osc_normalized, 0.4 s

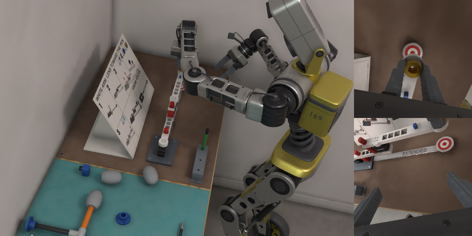R 383 -46 1009, 40 60 -69, 60 -74 -29, 108. L 539 -6 977, 4 -9 -99, -92 -40 0, 26. Base. Camera -270 1448 2219, 35 -64 -68, -82 -56 10

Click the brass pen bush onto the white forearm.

[0.000, 0.000, 0.000, 0.000, 0.000, 0.000, -0.96, -0.001, 0.002, 0.045, 0.000, 0.000, 0.000, 1.00, 0.000, 0.000, 0.000]
